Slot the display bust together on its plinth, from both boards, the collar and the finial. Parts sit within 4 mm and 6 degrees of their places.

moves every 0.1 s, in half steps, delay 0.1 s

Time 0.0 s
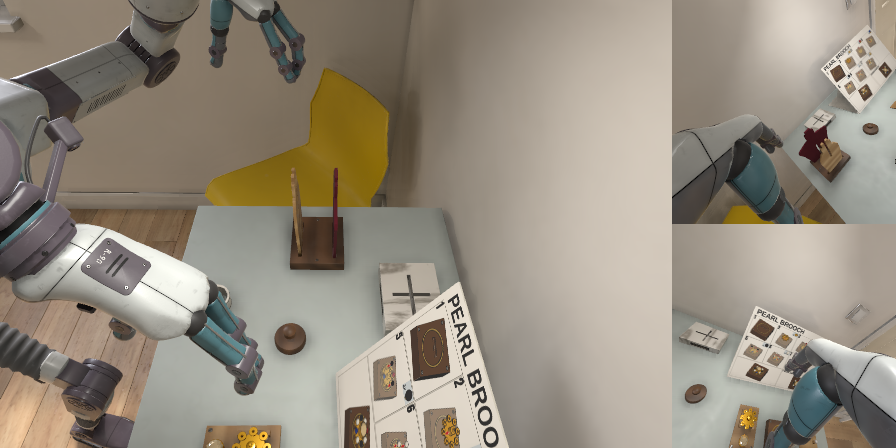C547 R465606304500600500596500473119t521487652i530630654m506630655e420593206 L465595432500600500404500527119t521514652i530370654m506370654e390624498

hold
L501502496t500497501i500503501m500504500
L505504493500498500500t500493501i500507501m500507500
L507504488500496500500t500490501i500510501m500510500
L509506484500496500500t500490500i500510500m500510500
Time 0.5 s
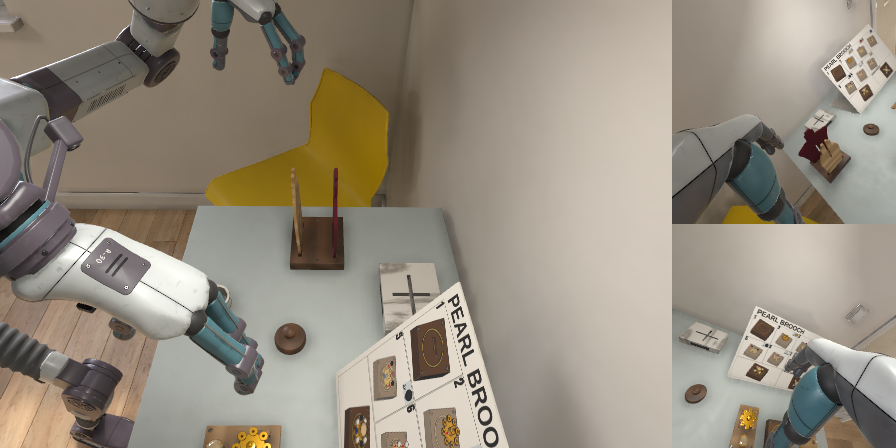C547 R465606305500600500596500473119t521487652i530630654m506630655e420593206 L466595432500600500404500526112t522508653i530377655m506375654e390623498

L510508480501494498500t500490500i500509500m500511500
L513510479499494497500t500490500i500510500m500511500
L514510475499494497500t500489500i500510500m500511500
L515512474500492500500t500489500i500510500m500511500
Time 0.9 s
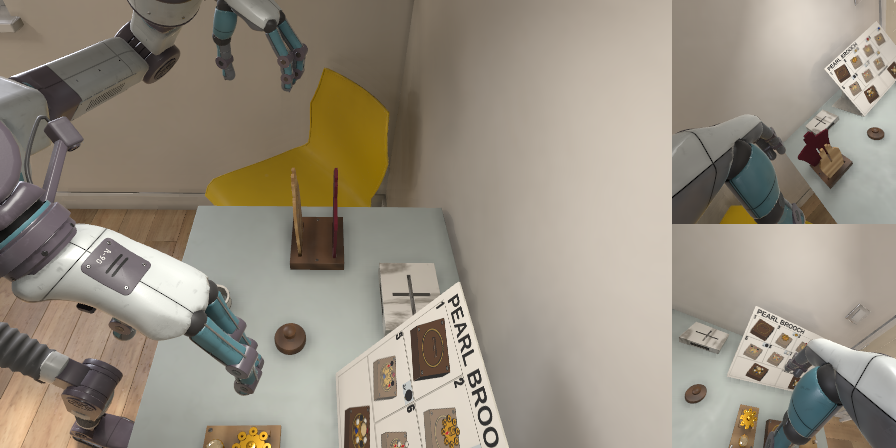C547 R465606304500600500596500473119t521487652i530630654m506630655e420593206 L468597427501600500403501522085t522495653i530390655m506389654e390621498

L516512472500492500500t500489500i500510500m500511500
L516512470499492497500t500490500i500511500m500511500
L517514468499492497500t500490500i500511500m500510500
L518514466499490497500t500491500i500511500m500510500
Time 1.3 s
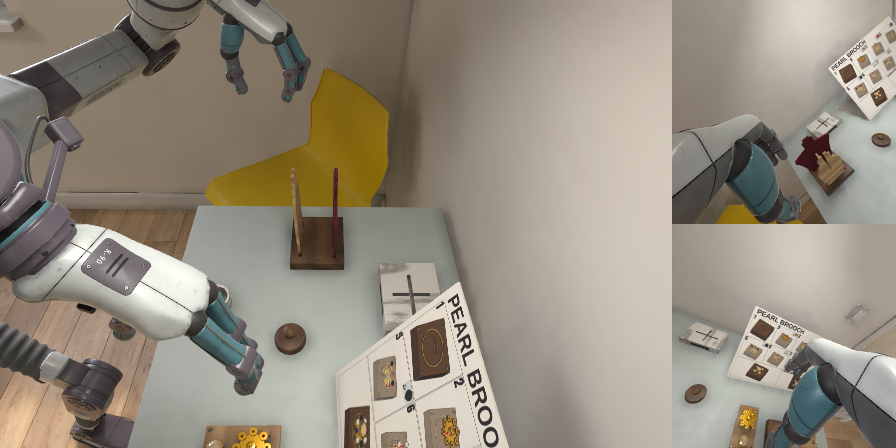C547 R465606305500600500596500473119t521487652i530630654m506630655e420593206 L472600420501600500401501516055t522480653i530405655m506405654e392615498

L518514464499490497500t500492500i500505500m500505500
L519516462499490497500t500498500i500504500m500504500
L518518464501490498500t500497500
L520518465501490498500t500499500i500503500
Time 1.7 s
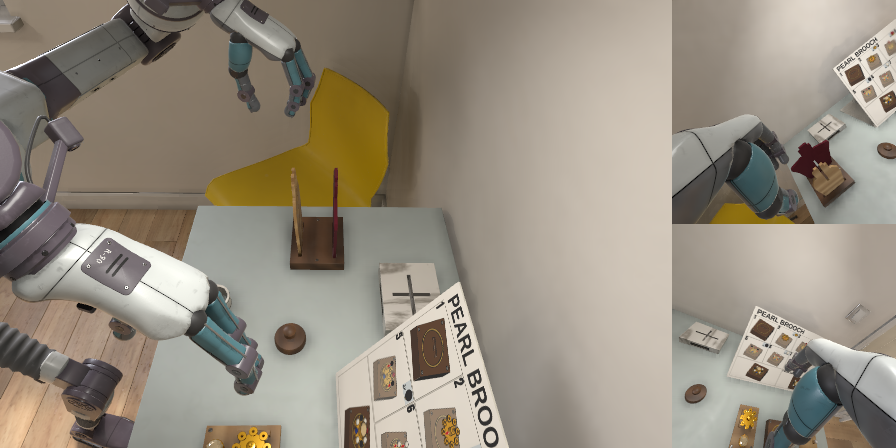C547 R465606304500600500596500473119t521487652i530630654m506630655e420593206 L476603413502600500400502508042t522474653i530412655m506412654e394607498

L520520465499490497500t500494499i500505499m500503499
L520526465499490497500t500499500i500499500m499500500
L516530470499490497500i500498500m500499500
L515534474499490497500
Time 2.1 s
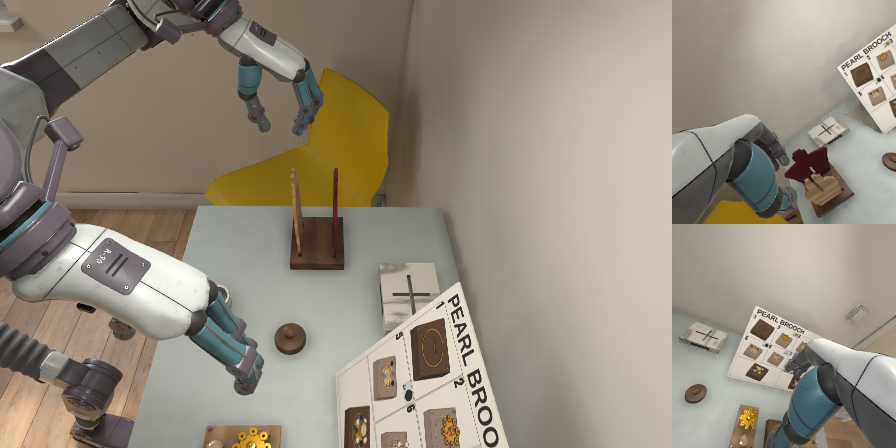C547 R465606305500600500596500473119t521487652i530630654m506630655e420593206 L480608406503600501400503502038t522471653i530414655m506413654e396601497

L513536479
L510540485
L508542490
L504544495
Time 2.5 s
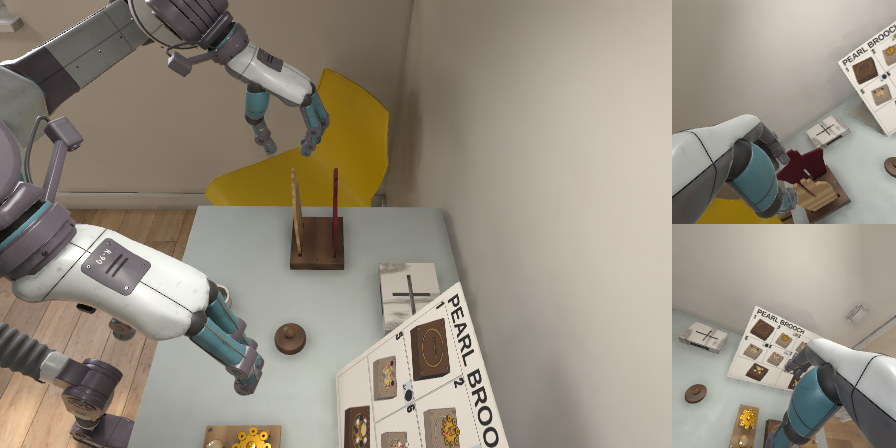C547 R465606304500600500596500473119t521487652i530630654m506630655e420593206 L483617402504600500400504498040t521472653i530412655m506412654e398598497

L503542499
L501540498
L501538498
L502534501
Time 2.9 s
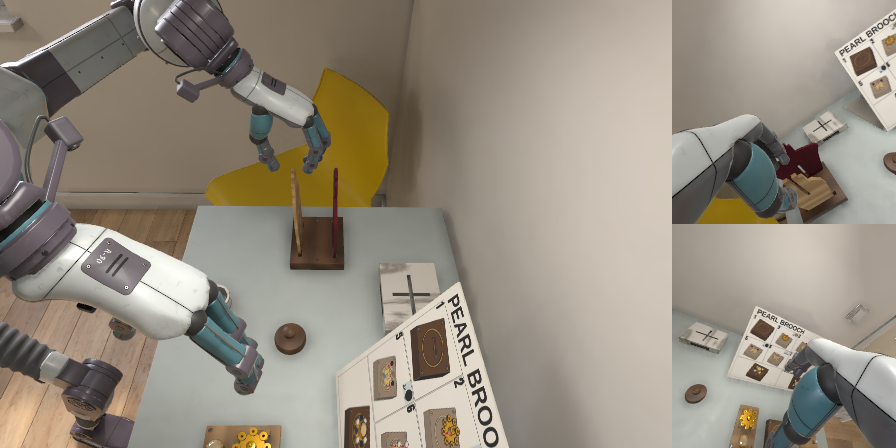C547 R465606305500600500596500473119t521487652i530630654m506630655e420593206 L483624401504600500400504498040t521472653i530412655m506412654e397602497

L502532501
L502530501
L500528500
L500524500
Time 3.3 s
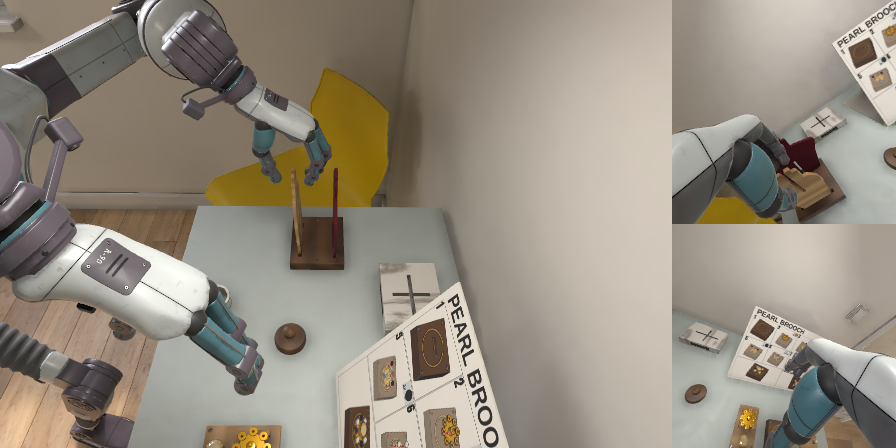C547 R465606305500600500596500473119t521487652i530630654m506630655e420593206 L483632402504600500400504498040t521472653i530412655m506412654e396606497

L501520498
L503516499
L502512501
hold
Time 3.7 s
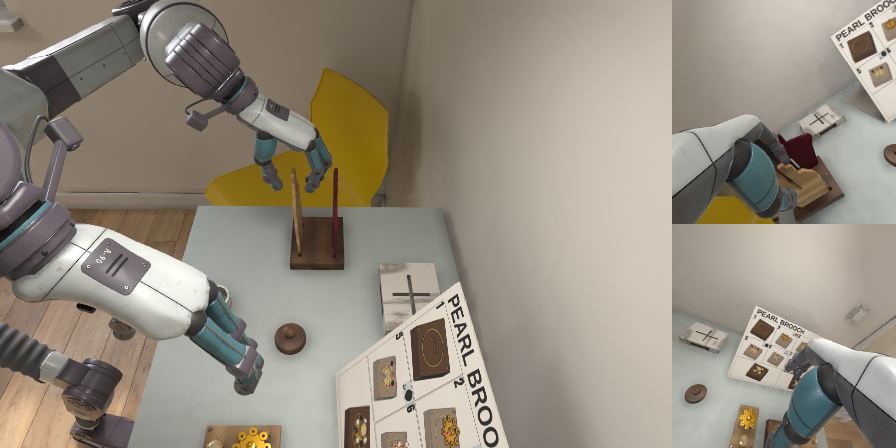C547 R465606304500600500596500473119t521487652i530630654m506630655e420593206 L484635401504600500400504498040t521472653i530412655m506412654e395607497

hold
Lt500499500i500501500
Lt500496500i500504500m500504500
Lt500495500i500506500m500505500
Lt500495500i500506500m500505500
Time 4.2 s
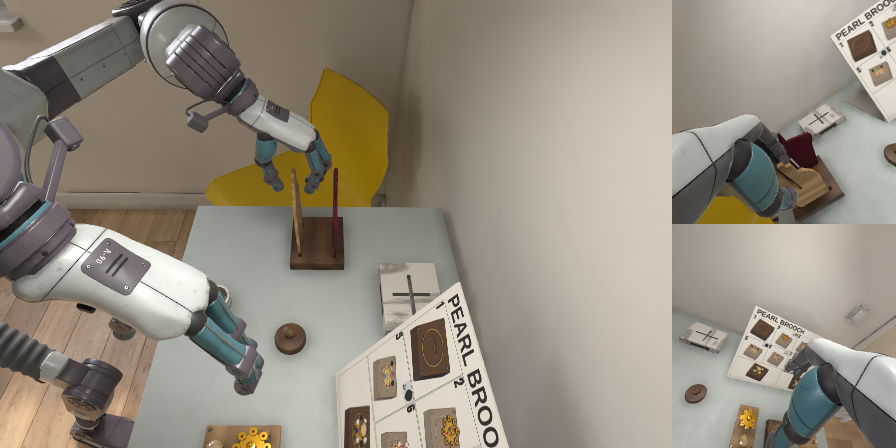C547 R465606304500600500596500473119t521487652i530630654m506630655e420593206 L484635402504600500400504498033t522469653i530416655m506415654e395608498

Lt500496500i500506500m500505500
Lt500496500i500506500m500505500
Lt500496500i500506500m500505500
Lt500496500i500506500m500505500
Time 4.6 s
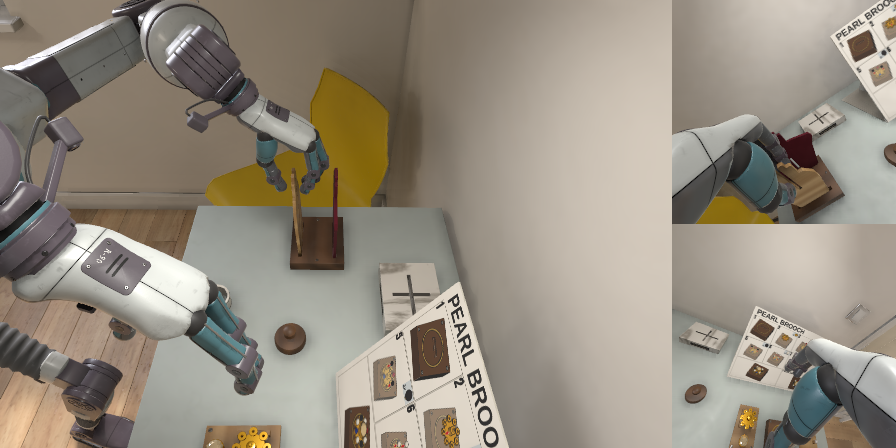C547 R465606305500600500596500473119t521487652i530630654m506630655e420593206 L484635402504600500400504498021t522464653i530423655m506421654e395608498

Lt500496500i500506500m500505500
Lt499496500i500506500m500505500
Lt499495500i500506500m500505500
Lt500495500i500507500m500505500
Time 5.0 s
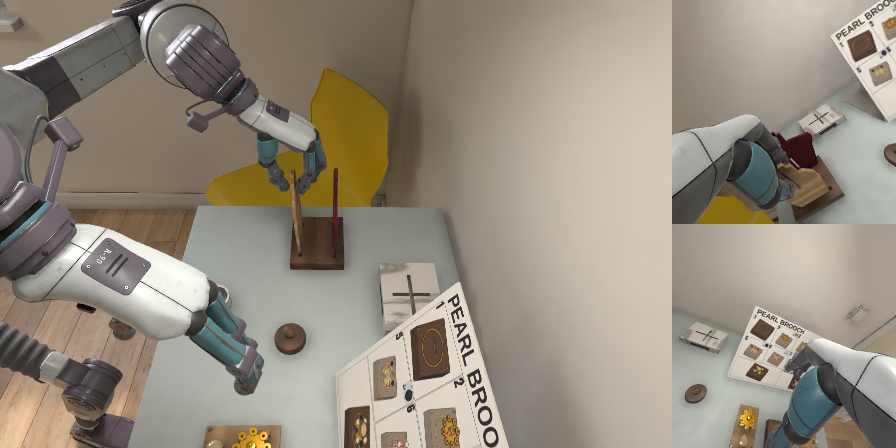C547 R465606305500600500596500473119t521487652i530630654m506630655e420593206 L484635402504600500400504498011t521459653i530430655m506427654e395608498

Lt500495500m500505500
Lt500497500i500503499m500505500
Lt500500499m500505500
Lt501492498i500506498m500502499
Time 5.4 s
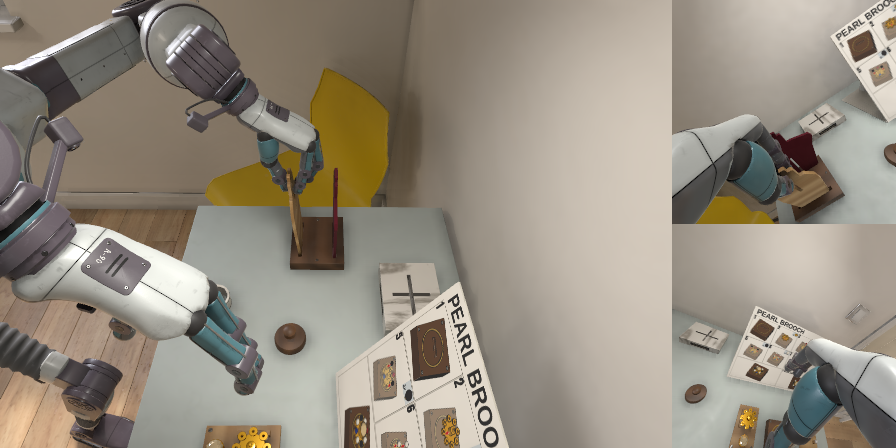C547 R465606305500600500596500473119t521487652i530630654m506630655e420593206 L484635402504600500400504498000t521455653i530435655m506434655e395608498

Lt502483495i500511496m500503498
Li499512496m500502498
Lt501489497i499510497m500501499
Lt501487495i499512495m500502498
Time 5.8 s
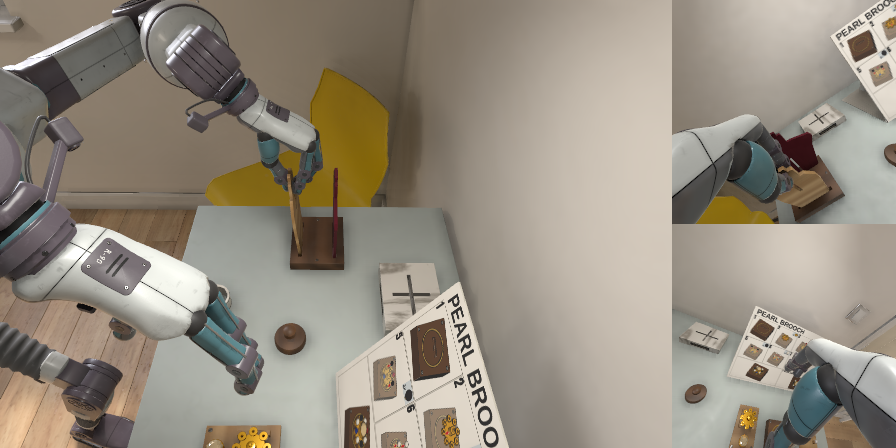C547 R465606304500600500596500473119t521487652i530630654m506630655e420593206 L484635402504600500400504498000t522451653i530436655m506435653e395608498

L498498499t502483493i500515494m500503498
L498494499
L500490500t501482493m500503499
L500486500t501480492i497516493m500504498
